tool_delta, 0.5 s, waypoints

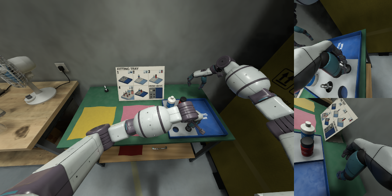R 402 521 651, -1 100 0, -82 0 58, 61, tips 21 17 153, 30 99 155, 6 99 155. L 291 597 322, 0 100 0, -81 0 -59, 10, tips 21 -42 153, 34 -71 154, 8 -73 154. Base. Head -3 46. Camera 680, 0 72 70, 100 0 0

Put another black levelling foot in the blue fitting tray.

R500500500500500500499t500500500i500500500m500500500 L500500513500500500490t501486496i498508497m501506497 B500500500 E500500
